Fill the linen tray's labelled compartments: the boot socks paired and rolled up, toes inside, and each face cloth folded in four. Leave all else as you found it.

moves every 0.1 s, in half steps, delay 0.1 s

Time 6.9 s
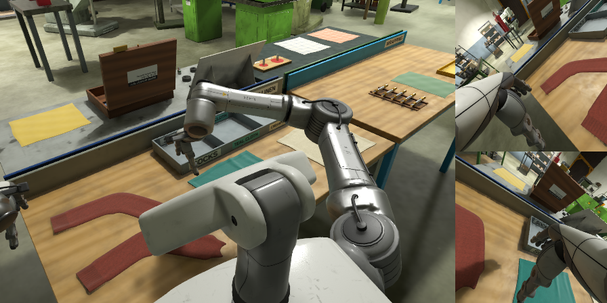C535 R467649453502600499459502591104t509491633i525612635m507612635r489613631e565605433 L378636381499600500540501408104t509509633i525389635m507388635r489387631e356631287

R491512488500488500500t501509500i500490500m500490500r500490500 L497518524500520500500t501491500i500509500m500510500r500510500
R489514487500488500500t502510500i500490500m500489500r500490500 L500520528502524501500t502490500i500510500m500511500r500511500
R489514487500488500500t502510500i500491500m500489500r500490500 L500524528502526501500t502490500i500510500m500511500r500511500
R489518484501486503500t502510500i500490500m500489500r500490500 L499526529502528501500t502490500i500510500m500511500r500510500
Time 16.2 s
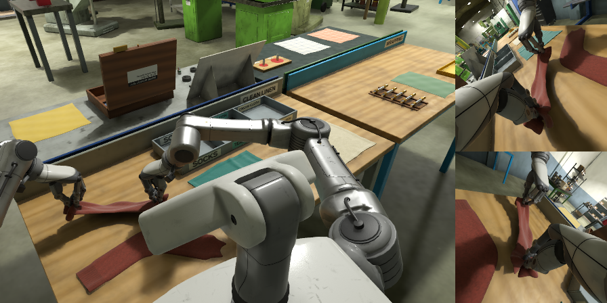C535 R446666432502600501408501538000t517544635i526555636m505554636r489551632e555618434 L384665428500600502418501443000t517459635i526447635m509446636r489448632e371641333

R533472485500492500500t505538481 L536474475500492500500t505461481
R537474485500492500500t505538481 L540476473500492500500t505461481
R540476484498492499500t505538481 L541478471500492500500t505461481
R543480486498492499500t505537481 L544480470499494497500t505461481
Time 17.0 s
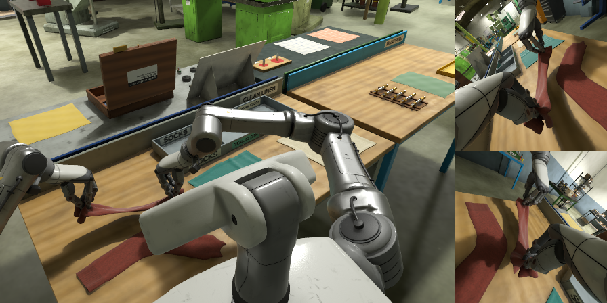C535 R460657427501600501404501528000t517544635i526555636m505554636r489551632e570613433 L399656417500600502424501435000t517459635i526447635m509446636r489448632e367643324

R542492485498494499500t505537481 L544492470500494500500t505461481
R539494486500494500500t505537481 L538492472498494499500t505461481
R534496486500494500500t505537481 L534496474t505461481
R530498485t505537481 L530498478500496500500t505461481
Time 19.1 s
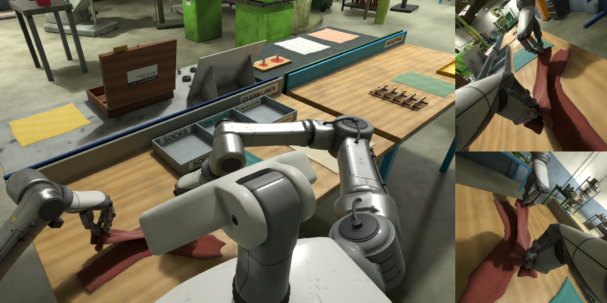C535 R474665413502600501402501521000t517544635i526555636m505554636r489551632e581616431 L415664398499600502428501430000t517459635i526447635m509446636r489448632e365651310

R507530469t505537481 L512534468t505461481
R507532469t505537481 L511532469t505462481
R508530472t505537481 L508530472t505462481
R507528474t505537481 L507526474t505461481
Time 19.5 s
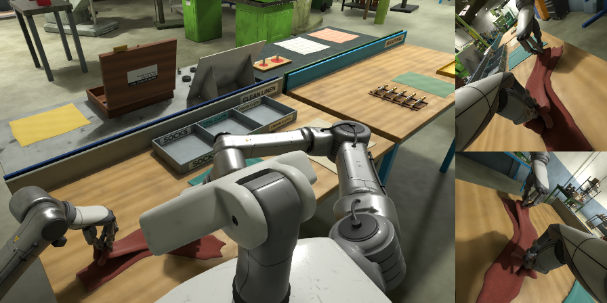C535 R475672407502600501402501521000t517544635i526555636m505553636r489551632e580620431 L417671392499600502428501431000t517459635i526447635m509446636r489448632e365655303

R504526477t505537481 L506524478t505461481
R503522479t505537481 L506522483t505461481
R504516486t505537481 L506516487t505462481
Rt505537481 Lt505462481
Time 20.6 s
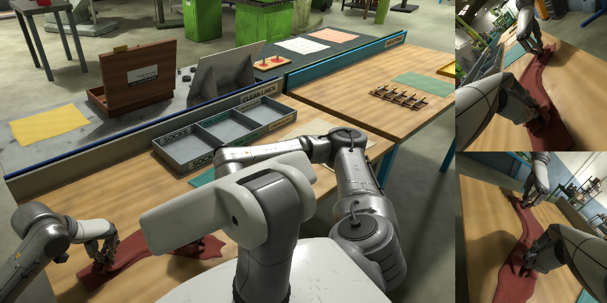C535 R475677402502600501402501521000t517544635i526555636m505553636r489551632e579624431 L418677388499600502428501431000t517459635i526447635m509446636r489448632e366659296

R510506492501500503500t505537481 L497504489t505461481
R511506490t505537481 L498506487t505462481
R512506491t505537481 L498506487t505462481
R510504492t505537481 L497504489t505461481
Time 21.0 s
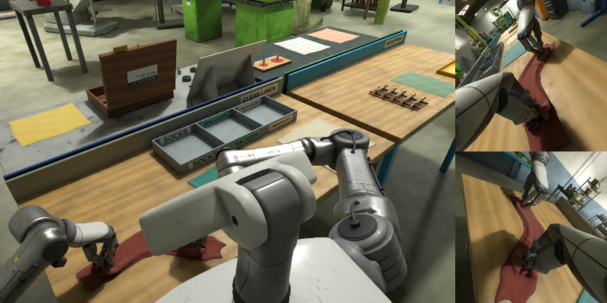C535 R477679401500600501402500521000t517544635i526555636m505553636r489551632e581625430 L417678386499600502428501431000t517459635i526447635m509446636r489448632e366659294

R506502494t505537481 Lt505461481
Rt505537481 L499500497t505461481
Rt505537481 Lt505462481
Rt505537481 Lt505462481
Rt505537481 Lt505461481
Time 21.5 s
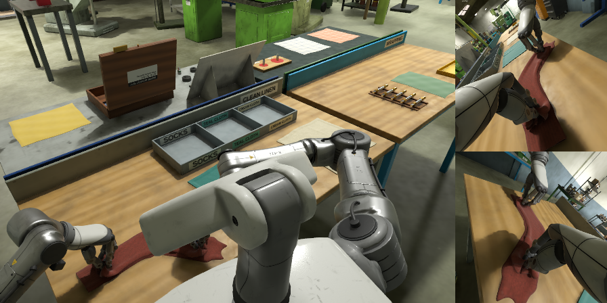C535 R478680400500600501402500521000t517544635i526555636m505554636r489551632e582626430 L416679385499600502428501431000t517459635i526447635m509446636r489448632e366659292

Rt505537481 Lt505461481
R504498498t504533483i495483492m500490494r500503500 L499498497t504465484i494518492m497509495r500498500
R508498498t500512493i498500498m501506498r500512501 L497498493t501486494i499498500m498495499r500491500
R511498497t497484499i500522501m501521500r500529501 L493500491t497515499i500478501m499479500r500473501
R514500497t495472500i500528500m501534501r500531500 L493500491t496526500i500470500m500475501r500469501
R514500497t495468501i499522499m501526500r500521499 L493498491t495530500i499475499m499481500r500480499
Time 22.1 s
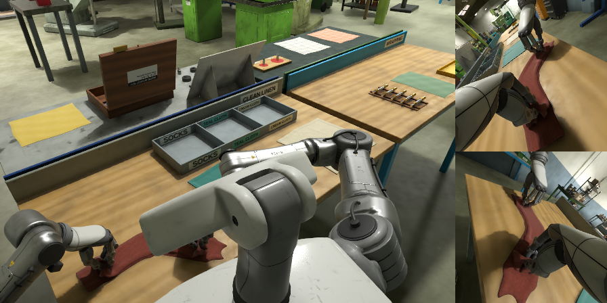C535 R479679400500600501402500521013t517539633i525567636m506567636r489571633e583626430 L415679384499600502428501431013t516463634i526434637m507432635r489430633e366659291

R514500497t497483500i499514499m500512499r500510499 L493496491t498516499i499485498m499486499r500490499
R512498496i500505499r500503499 L493498491t499504499i499495499r500496499
R512498496t500501500 L495498490
R514498497t500501500 L495498490
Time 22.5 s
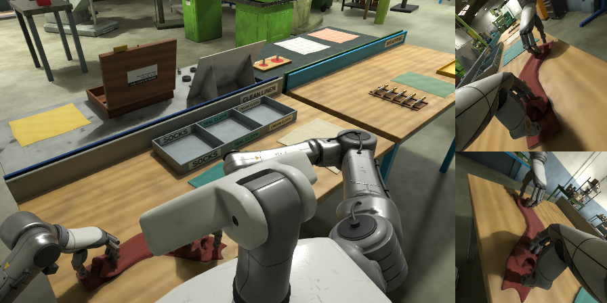C535 R481679399500600501402500521055t513515634i525586635m506586635r489587631e585625429 L414679382499600502428501431055t513485634i525414635m506414635r489414631e365658289

R514500497 L493498491
R512500496 L495500492
hold
R504494498 L501494498
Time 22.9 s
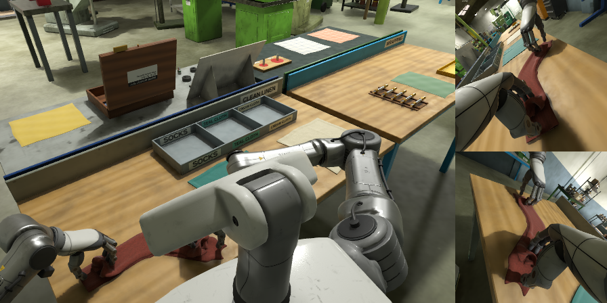C535 R484680399500600501402500521055t513516634i525586635m506586635r489587631e588625428 L412679381499600502428501431055t513485634i525413635m506413635r489414631e365657287

R501488498 L501488498
R501480498 L501480498
R501474498 L502474497
R501468498 L502468497
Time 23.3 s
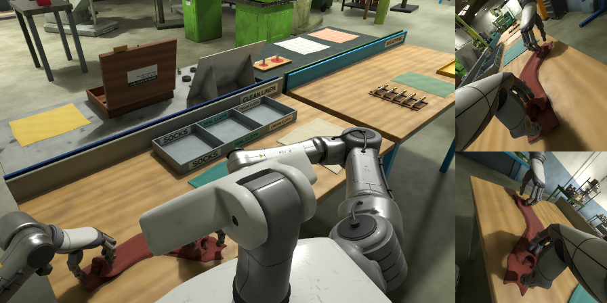C535 R484677398500600501402500521055t513515634i525586635m506586635r489587631e588623428 L412676381499600502428501431055t513485634i525413635m506413635r489414631e364656287

R501466498 L502464497
R503466499 L503464499
R503470499 L503468499
R503478499 L501478498
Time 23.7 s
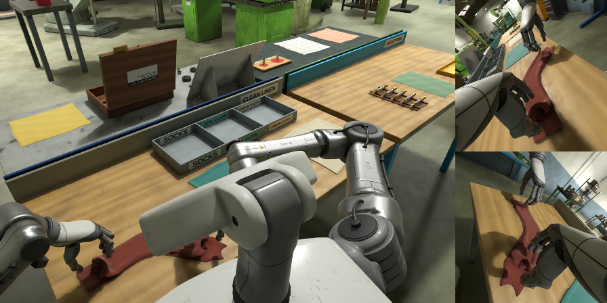C535 R484670399500600501402500521055t513515634i525586635m506586635r489587631e588619429 L412670380499600502428501431055t513485634i525413635m506413635r489414631e362652288

R501488498 L501488498
hold
hold
hold
L501498498
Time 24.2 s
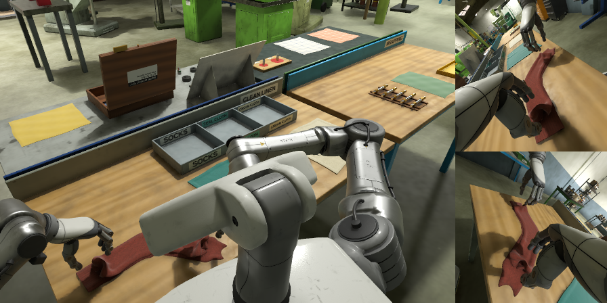C535 R484668399500600501402500521055t513515634i525586635m506586635r489587631e588617429 L412668380499600502428501431055t513485634i525413635m506413635r489414631e362650289

Rt500502500i500499501m500499500r500499500 Lt500498500i500501500m500501500r500501500
R495500497501498503500t501505500i500496501m500495500r500495500 L504500505t501495500i500505500m500504500r500505500
R489502496501496503500i500495500 L510502511501500498500i500508500m500508500
R483506494502494501500t501505500i500494500m500495500r500495500 L514506515t501496500i500505500m500504500r500505500
R480510495500494500500t501504500i500494500m500495500r500495500 L516508516t500497500i500504500m501504500r500505500
R481512493499492502500t501504500m500495500r500495500 L516510516t500497500i500504500m501504500r500505500
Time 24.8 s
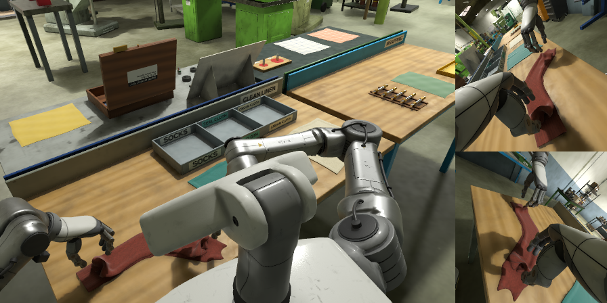C535 R482669398499600502402499519044t514520634i525581635m506581635r489582631e586619429 L414668382500600502428501431044t514480634i525420635m506420635r489419631e362652291

R485514493501492503500t500499500i500499500m500499500 L514512515503500499500t500497500r500503500
R489516496501492503500t500506499i499496499m500498499 L512516512t500497500
R490520497t500501500i500499500m500499500 L508520507t500496500i500502500
R494522499t500501500i500498500m500499500 L503522502t500501500i500500501
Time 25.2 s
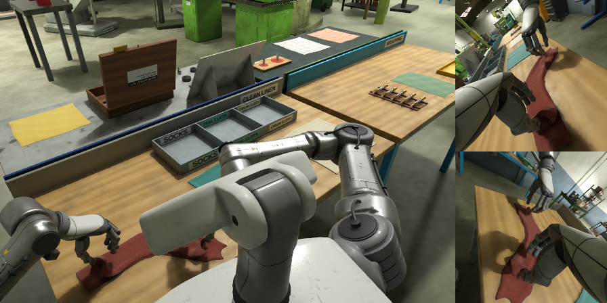C535 R478672397499600502401498514037t514523634i525576635m506577635r489577631e582622430 L416671386501600502428502431036t514477634i525424635m507424635r489423631e364655295

R497522498t500506499i500497499m500498500 L504524500t499500500i500499500
R499524497t500500501i500501500m500499500 L504524500t500500501i500499500
R500524500t500499500m501500500 L504524500
R500520500m500501500 L503522499t500499500
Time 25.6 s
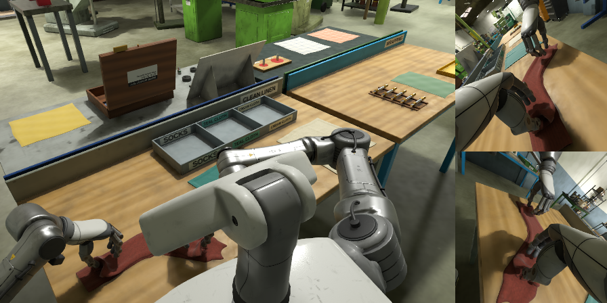C535 R476677397498600501401498513030t515528634i525573635m506575635r489577631e581625430 L417676387501600503428502431036t514476634i525424635m507424635r489423631e365658294

R500516500t500499500 L501518498
R501510498
L501502498
hold
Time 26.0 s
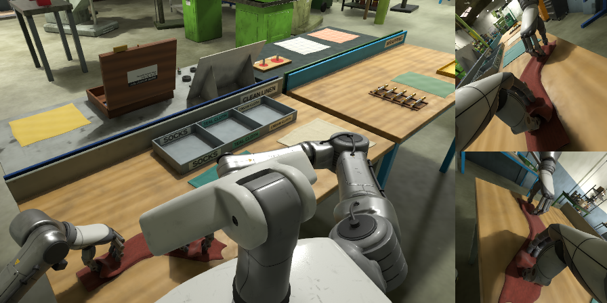C535 R476681398498600501401498513035t514525634i525576635m506576635r489577631e581628430 L417680387501600503428502431035t514475634i525424635m507424635r489423631e366660293

hold
R501500498 L501502498e505510503
R500502500 L501502498501500498500
L503504499
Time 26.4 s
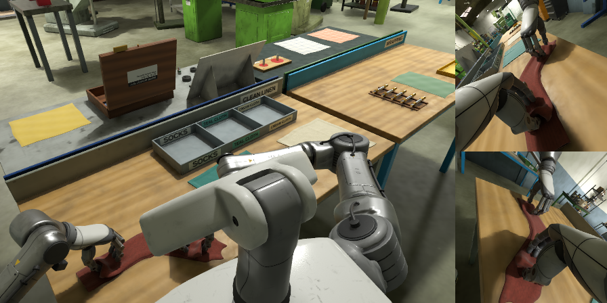C535 R476681397498600501401498513035t514525634i525576635m506576635r489577631e581628430 L417681387501600503428502431035t514475634i525424635m507424635r489423631e366660293

R501502498 L501506498
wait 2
Rm500500501
hold
Rt500498500i500502500m500502501r500502500 Lt500503501i500498500m500498501r500498500
R505502499t499494500i500506500m501507500r500505500 L498504496t499507501i500493500m500494501r500494500
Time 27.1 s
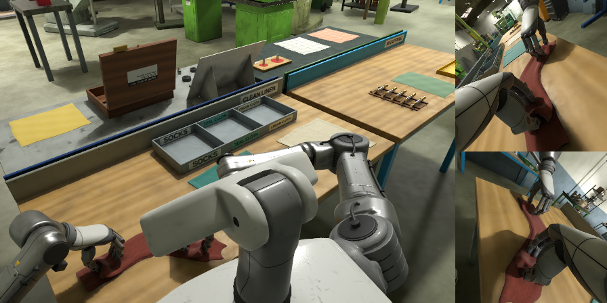C535 R476681398498600502401498513034t514525634i525576635m506576636r489577631e581628430 L417681386501600503428503431035t514475634i525424635m507424635r489423631e367661293

R511502497t498489500i500511500m501512500r500508500 L494504494t498512500i500489499m500491500r500491500
R514502497t497484500i499515500m500516500r500510500 L493506491t497517500i500485500m499487500r500489500
R514502497t497481499i499517499m500517499r500511500 L495504490t497522499i500484499m499485499r500489500
R514500497t497478498i499517498m500517498r500511500 L493504489t496524499i500487500m499483499r500489500
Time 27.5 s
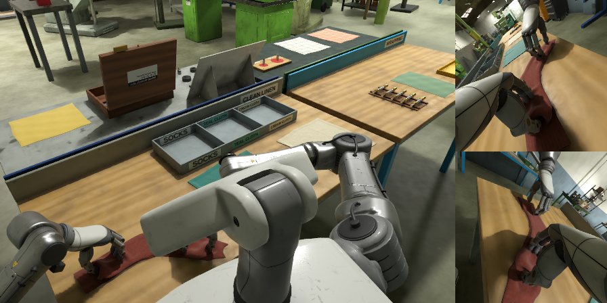C535 R478682397498600502401498513056t513517634i524589635m507589635r489587631e583628429 L416681386501600503428503431055t513482634i525410635m506412635r489412631e366660292

R515500498t497477497i500511499m500517498r500511500 L492504490t496524498m500484499r500491500
R514500497t497480498i501504501m500515499r500509500 L492502490t498516497i500499500m500489499
R514500497t499491499m499501501r500506500 L493500491t500501500
R514500497t501505502i501498501m500494502 L495500490t501491501m500498500
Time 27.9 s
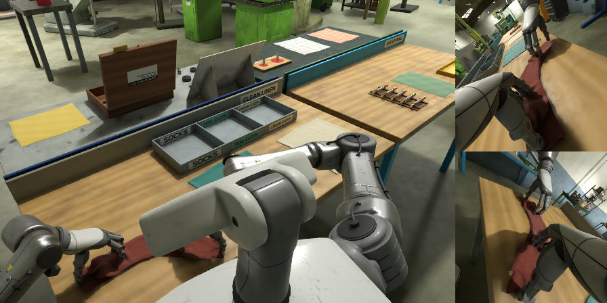C535 R480682397498600502401498513100t509490632i525603635m507610634r489600631e586627429 L414681384501600503428503431095t509508632i525400635m506395634r489402631e366660289

R513500498t501514503i500494501m500495502r500498500 L495500492t502489502i500502501m500501501
Rt501524503i499488501m500495501r500496500 L497500493t501492501i500503501m500503501
Rt501504500i500501500r500501500 Lt501494501m500505501
R503500499t500503500i500499500m500497500r500499500 Lm500506501
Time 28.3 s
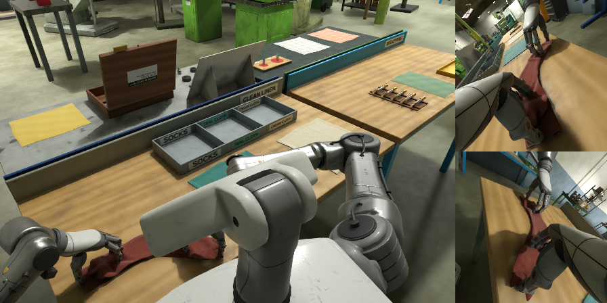C535 R482682397498600502401498513076t511507635i524595636m507604635r489599631e588627428 L413681383502600503428503431084t511498634i525401635m506395635r489401631e366659287

Rt500510500i500494500m500494500r500496500 L501500498500500500500i500503501m500506501
Rt499496500i500503500m500498500r500502500 Lm500506500
Rt499493499i500506499 Lt500498500m500505500
R501500498t498489499i500509499r500504500 Li500502500m500504500
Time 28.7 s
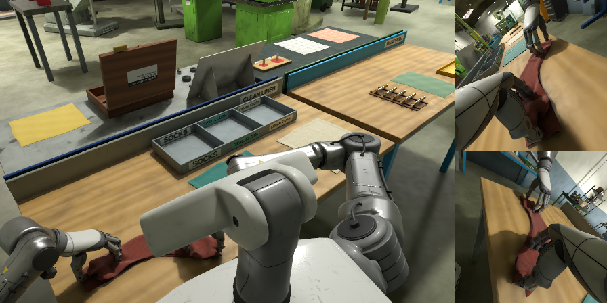C535 R482682397498600501401498513076t511507635i525597636m507601635r489599632e588627428 L413681383502600504428504431078t511495634i525402636m506401635r489401631e366659287

Rt499496499
Ri500502500 Li500502499
Ri500499500
Ri500498500
Lt500499500
Lt500501500i501500500m501502501
Rm499499500 Li500499500
Lm500501500
R501490498 L501494498m500501500
R501480498 L501482498
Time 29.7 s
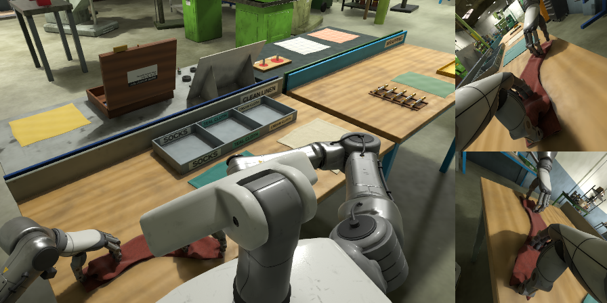C535 R482682397498600501401498513085t510500634i525602635m506601635r489602631e588627428 L413681383502600504428504431077t511495634i525403635m507403636r489401631e366659287

R501470498 L501470498
R501464498m501500500 L503460499m500499500
R501458498 L504458498i500499500
R500458500 L503458499
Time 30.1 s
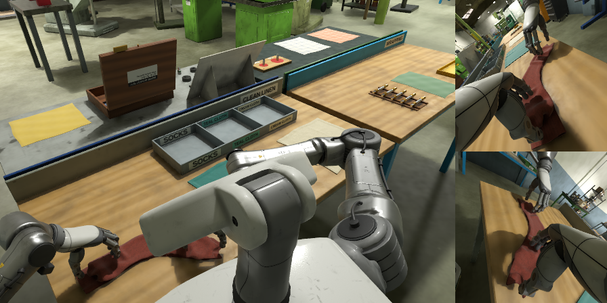C535 R482677397498600501401498513085t510500634i525601635m506601635r489602631e588623428 L413676383502600503428504431076t511496634i525403635m507403636r489401631e364656288

R501464498 L502462501
R501470498 L500470500
R502480497 L501482498
Rm500501500 L501492498
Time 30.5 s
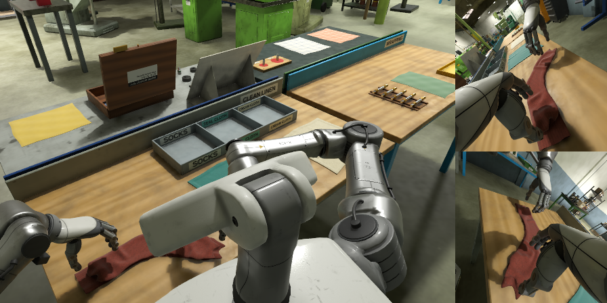C535 R482669397498600502401498513085t510500634i525601635m507601635r489602631e587619429 L413669383502600503428503431077t511496634i525402635m507402636r489401631e363652290

hold
L501498498
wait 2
L498498496t500498500i500504500m500503500r500503500
L492500493t501494500i500507500m500506500r500506500
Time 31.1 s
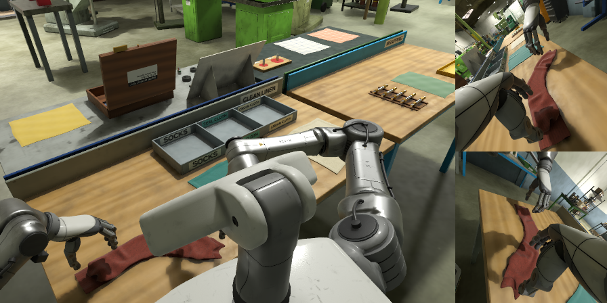C535 R482668397498600501401498513085t510500634i525601635m507601635r489602631e587618429 L413668383502600503428503431077t511496634i525402635m507402636r489401631e362652290

L490502489t501491500i500510500m500509500r500509500
L488504488t502490500i500511500m500510500r500510500
L489506491t502489500i500511500m500511499r500511500
L489510491501500498500t502490500i500511500m500511499r500511500
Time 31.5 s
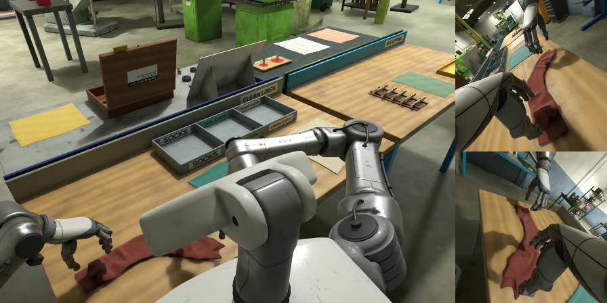C535 R482668397498600501401498513085t510500634i525601635m507601635r489602631e587618429 L411668381502600503428504431059t512487634i525413635m507412636r489411631e362651288

L492514493t502491500i500505500m500507500r500511500
L498516496t501493500i500504500m500504500r500505500
L501520498t500498500i500504500m500504500r500503500
L503526499t500501500i500501500m499500500
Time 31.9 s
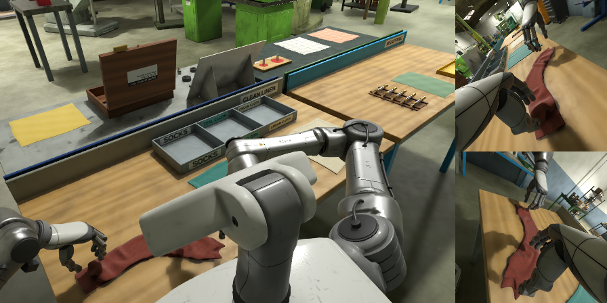C535 R482668397498600501401498513085t510500634i525601635m507601635r489602631e587618429 L409671380503600504428505431037t514476634i525422635m507422635r489424631e363652285

L503528499t500494499i500503500m500502500
L503530499t500499500i500501500
L505526499t500498500m500501500r500502500e512524500
L505522499t500492498i500505499m500503499r500505500
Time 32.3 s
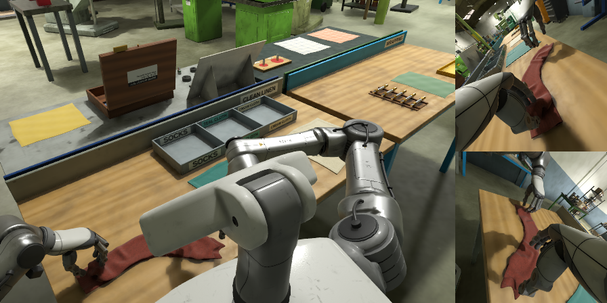C535 R482668397498600501401498513085t510500634i525601635m507601635r489602631e587618429 L409677380503600504428504431031t515472634i525426635m507425635r489424631e364655283

L503512499t500501500i500499500m500501500r499500500
Lt500502501r500498500
Lm500499501
hold
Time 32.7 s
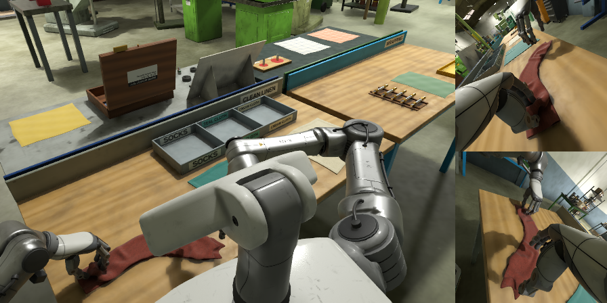C535 R482668397498600501401498513085t510500634i525601635m507601635r489602631e587618429 L409681380503600504428505431029t515472634i525426635m507426635r488426631e365658283

hold
Li500499501
L503500499m500499500
hold
hold
L500500500
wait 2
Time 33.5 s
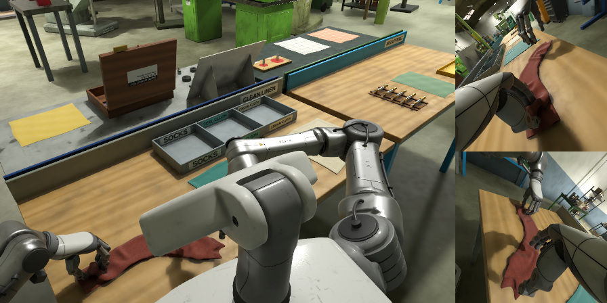C535 R482668397498600501401498513085t510500634i525601635m507601635r489602631e587618429 L409681381503600504428505431032t515473634i525425636m507425635r489425631e365658283

Lt501496500i500505500m500503501r500504500
L503500499t501494500i500507500m500505501r500505500
Li500507499m500505500r500505500
Lt501495500i500507499m500506499r500505500
Lt501496500i500507500m500506500r500505500
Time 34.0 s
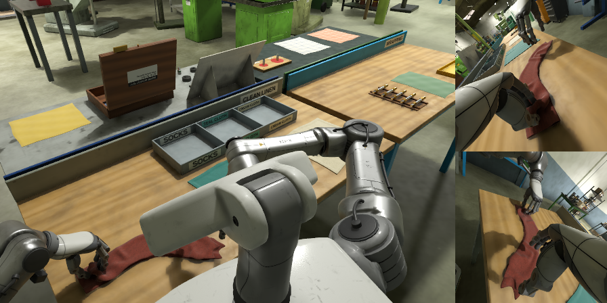C535 R482668397498600501401498513085t510500634i525601635m507601635r489602631e587618429 L410681381503600504428505431022t515468634i525431636m507430636r489429631e365658283

Lt501495500i500505500m500505500r500505500
L503498499t501495500i500506500m500505500r500506500
Lt501495500i500507500m500505500r500506500
Lt501495500m500505500r500506500
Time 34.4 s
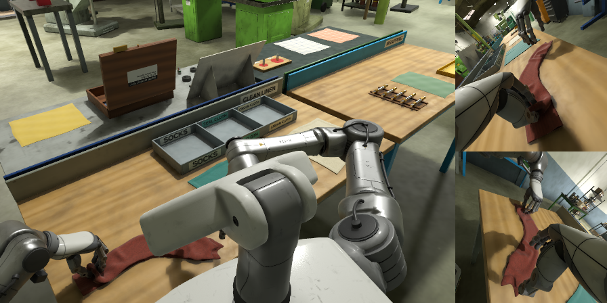C535 R482668397498600501401498513085t510500634i525601635m507601635r489602631e587618429 L410680381503600504428505431010t516463635i525437636m507436635r489436632e365658283

L502498501t501495500i500507499m500505500r500506500
Lt501494500i500508499m500506500r500506500
Lt501492499m500506499r500506500
Lt501496499i499506498m500507499r500505500
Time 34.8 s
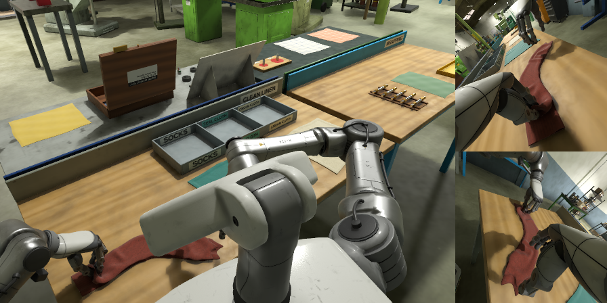C535 R482668397498600501401498513085t510500634i525601635m507601635r489602631e587618429 L410680381503600504428505431003t516461636i526443636m507440636r489444632e365658284

Lt501491497m499504498
Lt502485496i498506498m499505498
Lt502482495i498506498m499505497
hold
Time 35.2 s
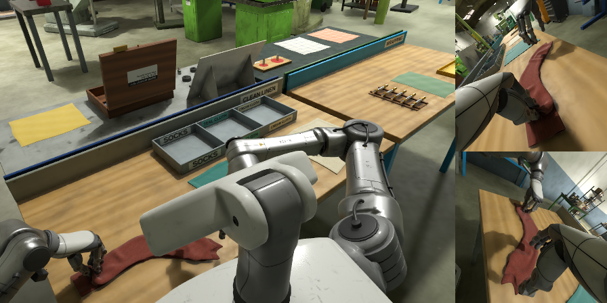C535 R482668397498600501401498513085t510500634i525601635m507601635r489602631e587618429 L410680381503600504428505431002t516463636i526447635m506443636r489448632e365658284

Lt502483495
Lt502483495
L501498498t502483495
L501492498t502483495
L503486499t502483495
L503478499t502483495
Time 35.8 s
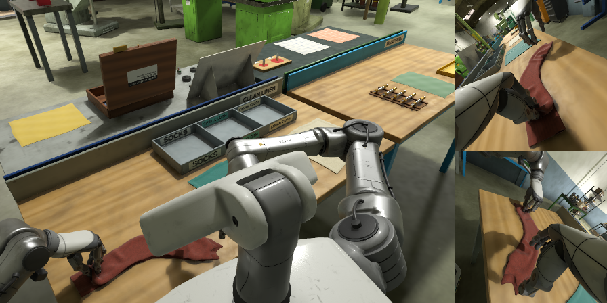C535 R482668397498600501401498513085t510500634i525601635m507601635r489602631e587618429 L410679381503600504428504431001t516461636i526445636m506443636r489449632e365658284

L503472499t502484495
L502470497t502484495
L501472498t502484495
L503474499t502484495
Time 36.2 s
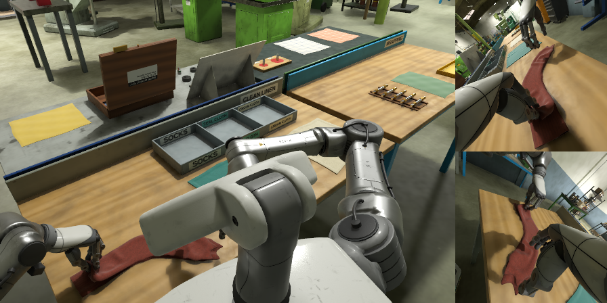C535 R482668397498600501401498513085t510500634i525601635m507601635r489602631e587618429 L410674381502600504428504431001t517461636i526445636m506443636r489449632e364655285

L503478499t502484495
L501480498t502484495
L501486498t502484495
Lt502484495
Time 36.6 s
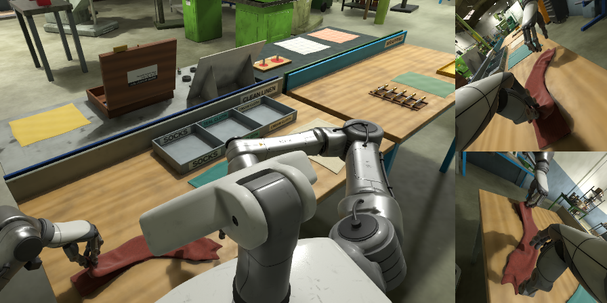C535 R482668397498600501401498513085t510500634i525601635m507601635r489602631e587618429 L410670381502600504428504431001t517461636i526445636m506443636r489449632e363653286

Lt502484495
Lt502484495
Lt502484495
Lt501488497i498504499m500501499r500496500
L501496498t499505500i501484503m501486501r499485502
L499496497499500502500t496525499i501470501m500471500r500466502
L499496497t495531498i500467500m500469499r500465500
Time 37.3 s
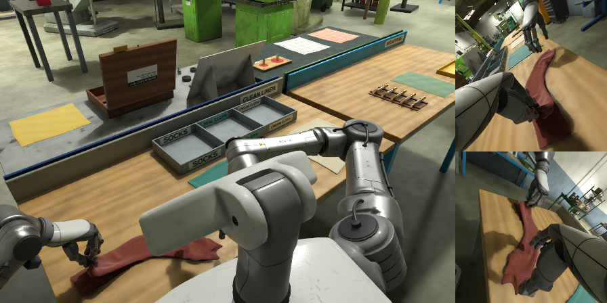C535 R482668397498600501401498513085t510500634i525601635m507601635r489602631e587618429 L410670381503600504428505431003t517461636i525443637m506439637r489443632e363652286

L499496497i498480497m500480498r500478498
L499494497499500502500i499487498m500490499r500490498
L499494495r500495499
L499494495499500502500i500496499
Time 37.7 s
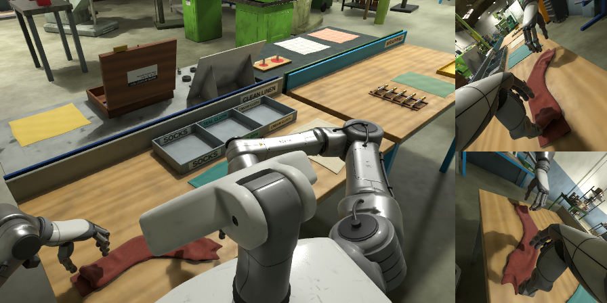C535 R482668397498600501401498513085t510500634i525601635m507601635r489602631e587618429 L409669381502600503428503431065t512490634i525411636m507408635r489409632e362651287

L500494496499500502500
L499494497499500502500
L499494497499500502500
L499496497499500502500
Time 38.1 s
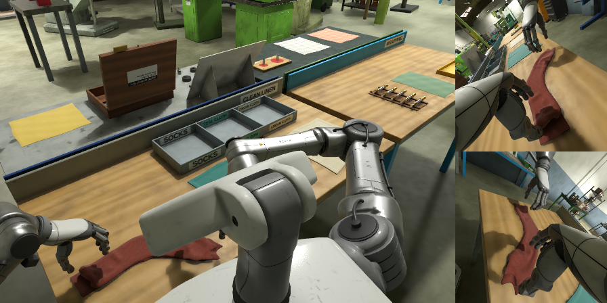C535 R482668397498600501401498513085t510500634i525601635m507601635r489602631e587618429 L409668380500600502428502431069t512492634i525407635m507406636r489406632e362650287

hold
hold
hold
R507502497t501504500i500496500m500497500r500497500
R512504496501500503500t501508500i500493500m500493500r500493500
